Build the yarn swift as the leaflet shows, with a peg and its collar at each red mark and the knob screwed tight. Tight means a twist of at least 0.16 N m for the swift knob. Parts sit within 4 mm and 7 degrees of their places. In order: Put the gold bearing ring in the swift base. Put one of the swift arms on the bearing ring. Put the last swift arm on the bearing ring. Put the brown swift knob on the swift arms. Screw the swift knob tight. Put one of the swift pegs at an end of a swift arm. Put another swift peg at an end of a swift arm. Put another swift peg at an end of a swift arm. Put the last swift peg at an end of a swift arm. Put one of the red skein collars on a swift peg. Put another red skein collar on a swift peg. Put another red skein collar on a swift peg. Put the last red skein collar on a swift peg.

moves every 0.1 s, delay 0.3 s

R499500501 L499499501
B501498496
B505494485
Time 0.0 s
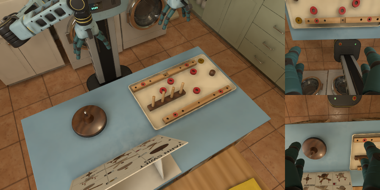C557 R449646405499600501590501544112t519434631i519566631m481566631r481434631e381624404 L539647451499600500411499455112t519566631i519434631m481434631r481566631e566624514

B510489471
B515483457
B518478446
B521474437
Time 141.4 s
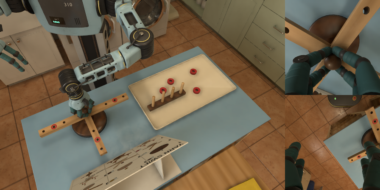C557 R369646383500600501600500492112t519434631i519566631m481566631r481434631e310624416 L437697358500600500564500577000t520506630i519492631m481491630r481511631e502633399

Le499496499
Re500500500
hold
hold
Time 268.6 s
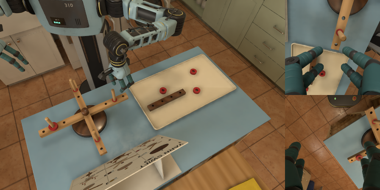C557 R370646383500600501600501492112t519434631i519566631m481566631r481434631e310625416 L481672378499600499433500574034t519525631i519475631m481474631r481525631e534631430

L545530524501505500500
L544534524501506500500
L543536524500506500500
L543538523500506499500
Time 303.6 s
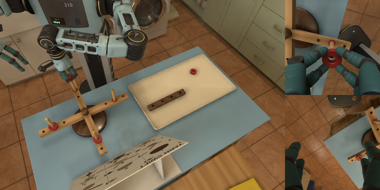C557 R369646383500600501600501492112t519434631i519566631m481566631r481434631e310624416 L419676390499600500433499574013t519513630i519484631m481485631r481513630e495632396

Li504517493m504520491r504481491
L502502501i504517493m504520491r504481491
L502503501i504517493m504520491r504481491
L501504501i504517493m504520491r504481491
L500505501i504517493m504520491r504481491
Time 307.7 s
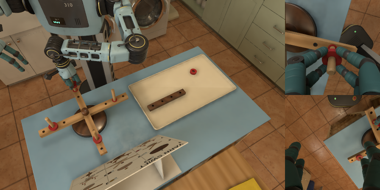C557 R369646383500600501600501492112t519434631i519566631m481566631r481434631e310624416 L420689390499600500433499574013t519513630i519484631m481485631r481513630e496639397

L500512501i505517493m505520491r505482492
L500509501i505517493m505520491r505482492
L500506501i505517493m505520491r505482491
L500504501i505517493m505520491r505482491
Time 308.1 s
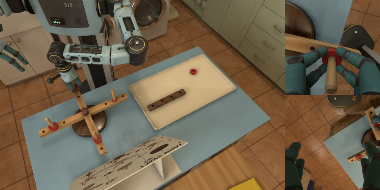C557 R369646383500600501600501492112t519434631i519566631m481566631r481434631e310624416 L420696390499600500433499574013t519513630i519484631m481485631r481513630e496642398

L501503501i505517493m505520491r505482491
Li505517492m505520490r505482491
Li505517493m505520491r505482492
Li505517493m505520491r505482492
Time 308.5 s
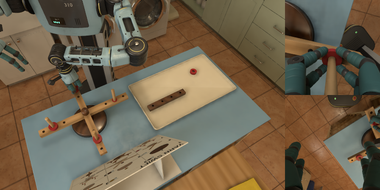C557 R369646383500600501600501492112t519434631i519566631m481566631r481434631e310624416 L420698390499600500433499574013t519513630i519484631m481485631r481513630e496643398

Li505517493m505520491r505482491
Li505517493m505520491r505482491
Li505517493m505520491r505482491
Li503516493m503519491r503483492
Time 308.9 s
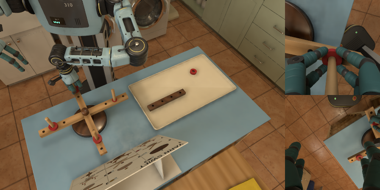C557 R369646383500600501600501492112t519434631i519566631m481566631r481434631e310624416 L420698390499600500433499574013t519513630i519484631m481485631r481513630e496643398

Lt499495499i502508498m502509497r502492497
Lt500501500i500499500m500499500r500501500
Lt500503500i500497500m500497500r500502500
Lt500504500i500496500m500496500r500504500
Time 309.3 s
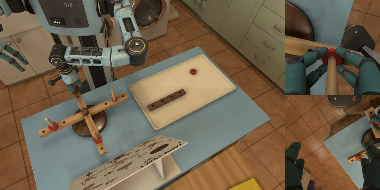C557 R369646383500600501600501492112t519434631i519566631m481566631r481434631e310624416 L420698390499600500433499574012t519513630i519484631m481485630r481513630e496643398

Lt500509500i500492500m500492500r500509500
Lt500510500i500491500m500491500r500510500
Li500493500m500494500
Lt500503500i500497500r500504500
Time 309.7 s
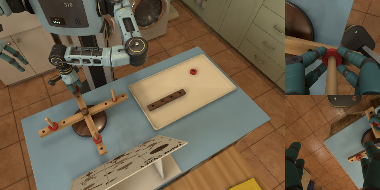C557 R369646383500600501600501492112t519434631i519566631m481566631r481434631e310624416 L420698390499600500433499574019t519516630i519481631m481482631r481516630e496643398

hold
Lr500500501
hold
hold
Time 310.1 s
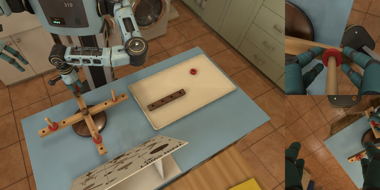C557 R369646383500600501600501492112t519434631i519566631m481566631r481434631e310624416 L420698390499600500433499574036t519525631i519473631m481474631r481525631e496643398

L500497502i500501500
L500493502
L500486502
L501479502i500501500
L501470502e499483497
L501462502
L501456502
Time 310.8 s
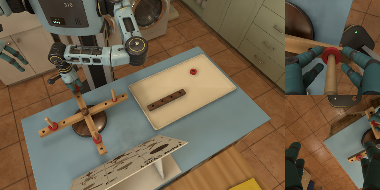C557 R369646383500600501600501492112t519434631i519566631m481566631r481434631e310624416 L420696390499600500433499574035t519525631i519474631m481474631r481525631e496642398

L500454502
L500461501
L499470500
L500481500
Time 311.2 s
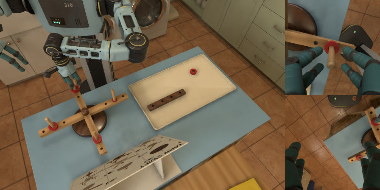C557 R369646383500600501600501492112t519434631i519566631m481566631r481434631e310624416 L420682391499600500433499574034t519525631i519475631m481474631r481525631e496635397

hold
hold
hold
hold
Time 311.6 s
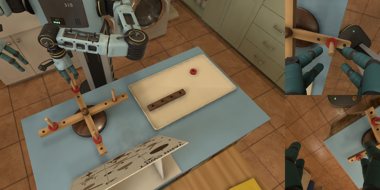C557 R369646383500600501600501492112t519434631i519566631m481566631r481434631e310624416 L420674390499600500433499574034t519525631i519475631m481474631r481525631e495632396

L505498502
L511496504
L521494507
L531493511
L542494513
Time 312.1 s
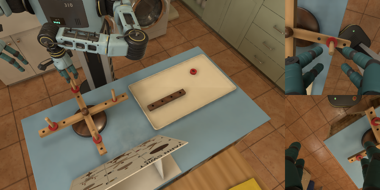C557 R369646383500600501600501492112t519434631i519566631m481566631r481434631e310624416 L420674391499600500433499574034t519525631i519475631m481474631r481525631e495632396

L550495515
L556497517
L558498518
L559500520
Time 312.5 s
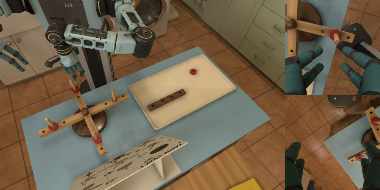C557 R369646383500600501600500492112t519434631i519566631m481566631r481434631e310624416 L428672393499600500433499574034t519525631i519475631m481474631r481525631e504631400

L559500520e549495553
L559501520
L558501519
L547501515
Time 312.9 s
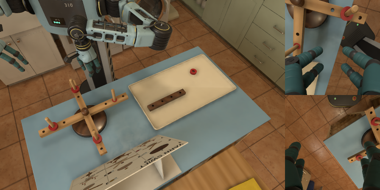C557 R369646383500600501600500492112t519434631i519566631m481566631r481434631e310624416 L446671398498600499433499574034t519525631i519475631m481474631r481525631e520632411

L530500509501500499500
hold
hold
L501500501501500499500
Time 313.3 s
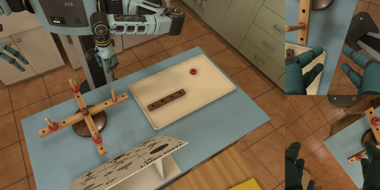C557 R370646383500600501600500492112t519434631i519566631m481566631r481434631e310624416 L464672403498600499433499574034t519525631i519475631m481474631r481525631e535630431

hold
hold
L506500501
L512502499
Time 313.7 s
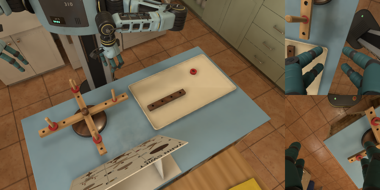C557 R369646383500600502600501492112t519434631i519566631m481566631r481434631e310624416 L468672404499600501433499574034t519525631i519475631m481474631r481525631e536630435

L522505498
L532508498
L542511497
L549513497500501499500
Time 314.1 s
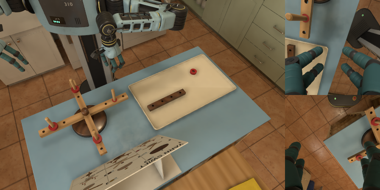C557 R369646383500600501600501492112t519434631i519566631m481566631r481434631e310624416 L469672404499600501433499574034t519525631i519475631m481474631r481525631e537629437

L554516498
L556517500e503492550
L557518504e500494550
L556517508
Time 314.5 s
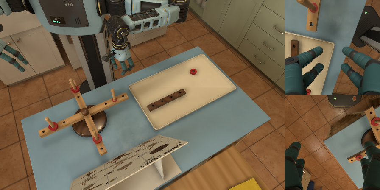C557 R370646383500600501600501492112t519434631i519566631m481566631r481434631e310624416 L481675403499600501433498574034t519525631i519475631m481474631r481525631e541628450

L556517513
L555517519
L555516522
L554514524
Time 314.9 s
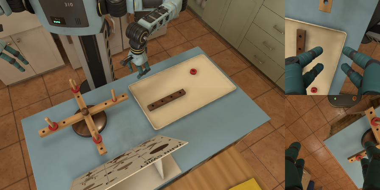C557 R370646383500600501600501492112t519434631i519566631m481566631r481434631e310624416 L501682403499600501434498575034t519525631i519475631m481474631r481525631e541625470

L553514526
L553514526e487495533
L553514526
L553514526
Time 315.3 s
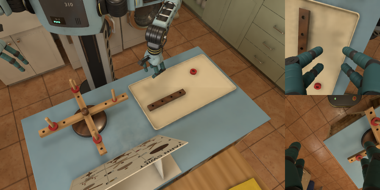C557 R370646383500600501600501492112t519434631i519566631m481566631r481434631e310624416 L517687409499600501433499575034t519525631i519475631m481474631r481525631e538622482

L552515526
L551516525
L551516525
L552515525e496504508
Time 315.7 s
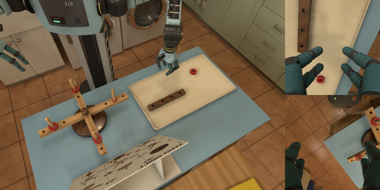C557 R370646383500600501600501492112t519434631i519566631m481566631r481434631e310624416 L536692417499600501434499575034t519525631i519475631m481474631r481525631e533620493

L552515525
L552515524
L549517523
L545518521
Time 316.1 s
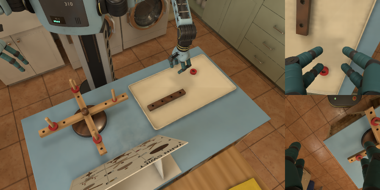C557 R370646383500600501600501492112t519434631i519566631m481566631r481434631e310624416 L553697425499600501433499575034t519525631i519475631m481474631r481525631e532620495

L537520518
L530520515
L521521512
L514520509
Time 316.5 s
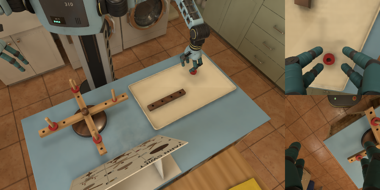C557 R370646383500600501600501492112t519434631i519566631m481566631r481434631e310624416 L569703432499600501433498575034t519525631i519475631m481474631r481525631e533622494

L508518506
L503515504
L500511502
L499507501
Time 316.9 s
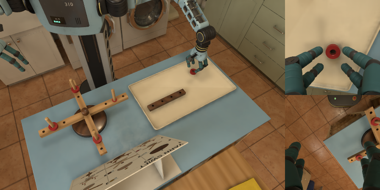C557 R370646383499600501600501492112t519434631i519566631m481566631r481434631e310624416 L576710436499600501433499575034t519525631i519475631m481474631r481525631e534624492

hold
L499501501
hold
hold
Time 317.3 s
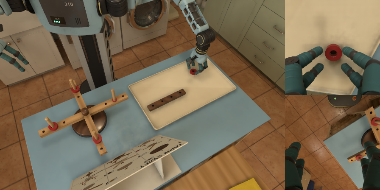C557 R370646383499600501600501492112t519434631i519566631m481566631r481434631e310624416 L576714436500600501433499575034t519525631i519475631m481474631r481525631e535625491

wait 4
L498499501
hold
hold
hold
L499500501
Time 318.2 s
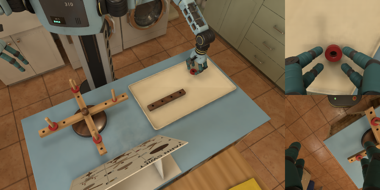C557 R370646383499600501600501492112t519434631i519566631m481566631r481434631e310624416 L576714436500600501433499575034t519525631i519475631m481474631r481525631e535625491

L499501501
L498503501
L498504502
L498505501
L498506501
L499507500
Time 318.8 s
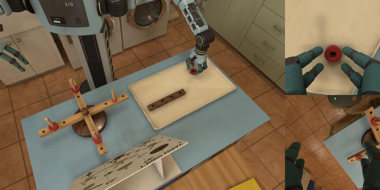C557 R370646383499600501600501492112t519434631i519566631m481566631r481434631e310624416 L576715436500600501433499575034t519525631i519475631m481474631r481525631e535625491

L499507501
L500506500
L500504500
hold
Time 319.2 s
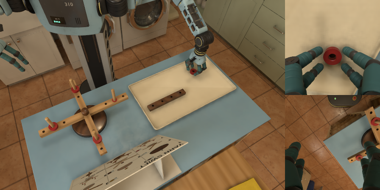C557 R370646383499600501600501492112t519434631i519566631m481566631r481434631e310624416 L576717436500600501433499575034t519525631i519475631m481474631r481525631e535625490

hold
L499500501
hold
hold
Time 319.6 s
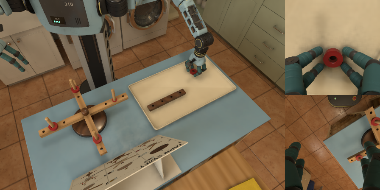C557 R370646383499600501600501492112t519434631i519566631m481566631r481434631e310624416 L576719436500600501433499575034t519525631i519475631m481474631r481525631e535625490

Lt500496501i500505500m500505500r500494500
hold
Lt500496500i500505500r500494500
Lt500494500i500505500m500505500r500494500
Lt500494500i500505500m500505500r500494500
Li500505500r500494500
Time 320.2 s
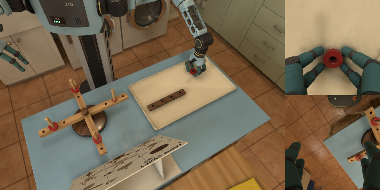C557 R370646383499600501600501492112t519434631i519566631m481566631r481434631e310624416 L576719436500600501433499575028t519522631i519478631m481478631r481521631e535626490

Lt500494500i500501500m500505500r500499500
Lt500498499i500502499m500501500r500497499
Lt500494497i500509496m500508497r500490496
Lt499491496i500517494m500515494r500482493
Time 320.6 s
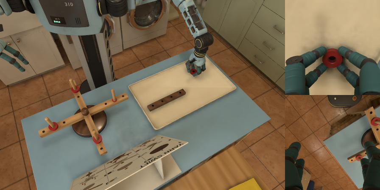C557 R370646383499600501600501492112t519434631i519566631m481566631r481434631e310624416 L576719436500600501433499575019t519517632i519482631m481482631r481517632e535626490

Lt499488495i500521491m500520491r500479490
Lm500518492r500481491
Li500519492
hold
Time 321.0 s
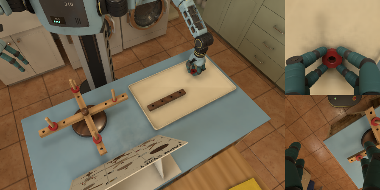C557 R370646383499600501600501492112t519434631i519566631m481566631r481434631e310624416 L576719436500600501433499575015t519514630i519483631m481484631r481514631e535626490

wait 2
L499498501
L499496501
L499494501e498501504
L499492501e498502504
L499490500
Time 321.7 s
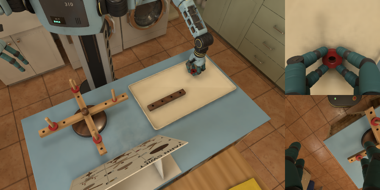C557 R370646383499600501600501492112t519434631i519566631m481566631r481434631e310624416 L576719436500600501433499575013t519514630i519484630m481485630r481514631e535625490

L499489500
L499488501
L499488501
L498488502
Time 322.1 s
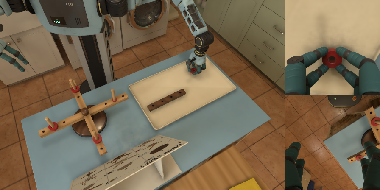C557 R370646383499600501600501492112t519434631i519566631m481566631r481434631e310624416 L576716436500600501433499575013t519514630i519484630m481485630r481514631e535626491

L498489502
L499491501
L499493501
hold
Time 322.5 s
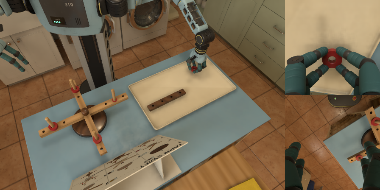C557 R370646383499600501600501492112t519434631i519566631m481566631r481434631e310624416 L575712436500600501433499575013t519514630i519484630m481485630r481514631e534625492

hold
hold
hold
L498495500
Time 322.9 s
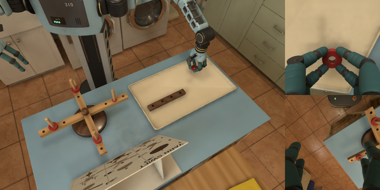C557 R370646383499600501600501492112t519434631i519566631m481566631r481434631e310624416 L575711436500600501433499575013t519514630i519484630m481485630r481514631e534624493

L497491499
L493485497
L489479494
L482474491
L476471488
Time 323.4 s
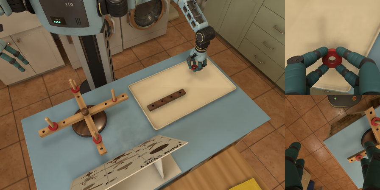C557 R370646383499600501600501492112t519434631i519566631m481566631r481434631e310624416 L575709436500600501433499575013t519514630i519484630m481485630r481514631e533624493

L468472484
L462475479
L456478476e500498500
L451479475
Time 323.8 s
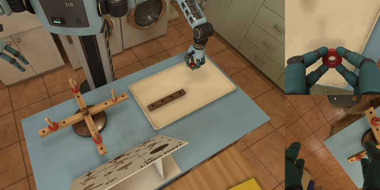C557 R370646383499600501600501492112t519434631i519566631m481566631r481434631e310624416 L568700432500600501433499575013t519514630i519484630m481485630r481514631e532621495

L449480474
L447480472
L447481471
L447482471
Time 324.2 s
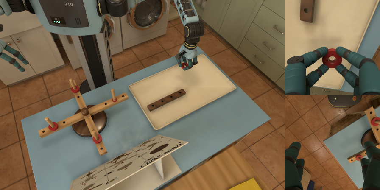C557 R370646383499600501600501492112t519434631i519566631m481566631r481434631e310624416 L554693424500600501433499575013t519514630i519484630m481485630r481514631e532620495

L447482471
L447483472e513508474
L447483471
L447484471
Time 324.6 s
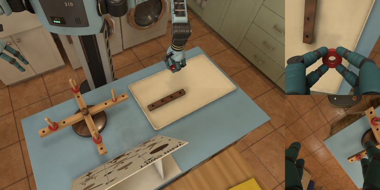C557 R370646383499600501600501492112t519434631i519566631m481566631r481434631e310624416 L539688416501600501433499575013t519514630i519484630m481485630r481514631e534619491

L447484471
L448484471
L447483472
L447482472
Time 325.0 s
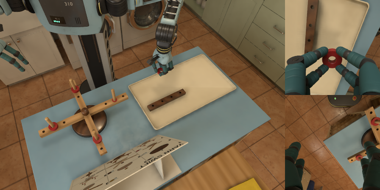C557 R370646383499600501600501492112t519434631i519566631m481566631r481434631e310624416 L520682405500600501433499575013t519514630i519485630m481485630r481514631e539622478

L446481472
L446481471
L447484471
L447487472
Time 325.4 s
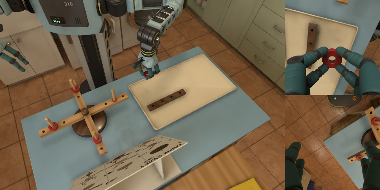C557 R370646383499600501600501492112t519434631i519566631m481566631r481434631e310624416 L506678397500600501433499575013t519514630i519485630m481485630r481514631e541625466

L448491473
L449495474
L452499476
L457502479
